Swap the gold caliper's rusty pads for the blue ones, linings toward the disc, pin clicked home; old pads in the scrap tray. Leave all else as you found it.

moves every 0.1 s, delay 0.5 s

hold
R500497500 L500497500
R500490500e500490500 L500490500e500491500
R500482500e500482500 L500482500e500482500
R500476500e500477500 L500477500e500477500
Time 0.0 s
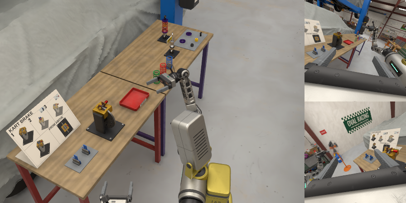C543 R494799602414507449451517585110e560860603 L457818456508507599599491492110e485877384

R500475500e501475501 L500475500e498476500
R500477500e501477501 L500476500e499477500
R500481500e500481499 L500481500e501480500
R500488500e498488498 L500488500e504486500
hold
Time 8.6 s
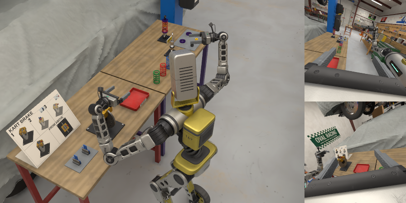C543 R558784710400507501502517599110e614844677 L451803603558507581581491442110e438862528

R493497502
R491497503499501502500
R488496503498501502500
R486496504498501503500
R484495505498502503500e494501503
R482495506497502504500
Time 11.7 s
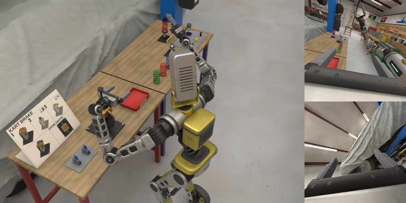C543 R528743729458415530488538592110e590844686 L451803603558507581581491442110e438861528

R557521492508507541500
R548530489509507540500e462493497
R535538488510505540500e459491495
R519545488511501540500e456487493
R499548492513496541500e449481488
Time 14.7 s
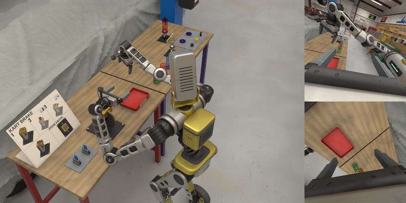C543 R445831690487597522438475574110e508806643 L451803603558507581581491442110e438862528

R485502458482491507500
R487499461483493507500
R490496465485494507500
R492495469486494506500e499504500
R493494473488495505500e502501505
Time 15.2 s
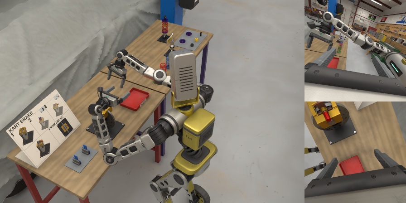C543 R430843664470593477423491563110e507810642 L451803603558507581581491442110e438862528

R495493479490496504500e502502503
R496494481491497504500e500502500
R497494484493497503500
R498495489494498502500
R499497493
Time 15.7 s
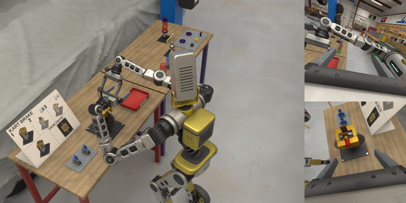C543 R422842642464575445415498553110e507812644 L451803603558507581581491442110e438861528

R499499496498500501500
hold
R500500500500500500500
hold
hold
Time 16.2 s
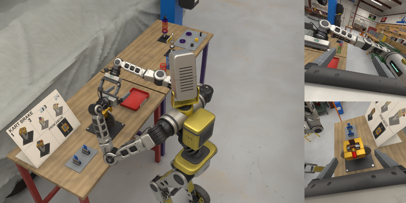C543 R420839634462565434413500549110e507813643 L451803603558507581581491442110e438862528

hold
L501501502499500500500
L502502505497500500500
L504504508494499501500
L505506511491498501500
L506509514488497501500
L506511516486495502500
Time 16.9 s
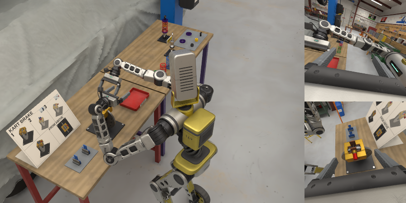C543 R420839633462564433413500549110e507813643 L451803603558507581581491442110e438861528

L505514517484494503500
L503516517482492503500
L500519516481489503500e490473498
L497521515481486504500e491470495
L492522512481483504500e492470495
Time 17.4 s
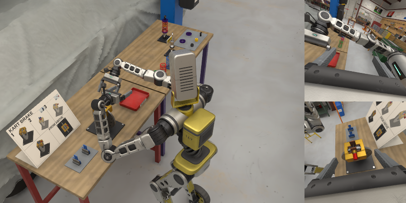C543 R420839633462564433413500549110e507813643 L454807610554524581584483449110e434855528

L487522509482481505500e493469494
L481522505484479505500e495469492
R500500500 L476520501485476506500e497470491
L472519497487474506500e499470490
L468516493490473506500e500471488
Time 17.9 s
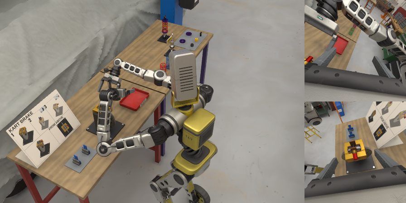C543 R420839633462564433413500549110e507813643 L453818618534554577594476476110e429841528

L465513489492473506500e502474487
L464510485494473507500e503476487
L464507482497474507500e504478486
L465504480499475506500e506479485
L467502479500477506500e506483486
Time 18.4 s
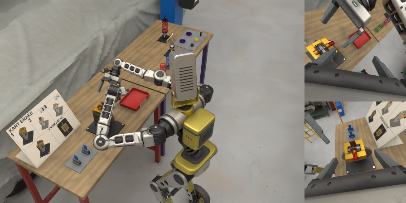C543 R420839633462564433413500549110e507813643 L440828619494575566596486525110e428825523

L470501479501479506500e506486488
L474500479502481505500e506487488
L478499481502484505500e505490489
L481499483502486504500e504493491
L485499486502489503500e503496493
